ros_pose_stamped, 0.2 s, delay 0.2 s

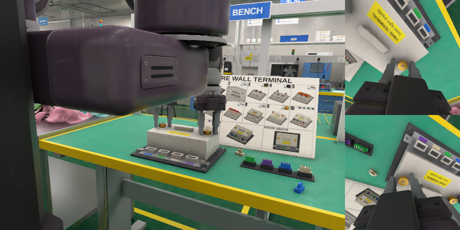R 488 -92 90, -1 -1 -100, -58 81 0, 38. L 490 85 91, 0 0 -100, -59 81 0, 39. Base. Camera -259 -345 308, 87 45 -21, 46 -89 2
right_pose: {position: {x: 0.4882, y: -0.0920, z: 0.0897}, orientation: {x: 0.306, y: -0.952, z: 0.002, w: 0.004}}
right_gripper: {position: 0.0379}
left_pose: {position: {x: 0.4904, y: 0.0849, z: 0.0911}, orientation: {x: 0.309, y: -0.951, z: -0.002, w: 0.001}}
left_gripper: {position: 0.0386}
base: {forward: 0.0000, left: 0.0000, turn_left: 0.000}

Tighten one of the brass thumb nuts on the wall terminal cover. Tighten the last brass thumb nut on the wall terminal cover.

right_pose: {position: {x: 0.4883, y: -0.0913, z: 0.0898}, orientation: {x: 0.306, y: -0.952, z: 0.002, w: 0.004}}
right_gripper: {position: 0.0000}
left_pose: {position: {x: 0.4904, y: 0.0856, z: 0.0902}, orientation: {x: 0.309, y: -0.951, z: -0.002, w: 0.001}}
base: {forward: 0.0000, left: 0.0001, turn_left: 0.000}
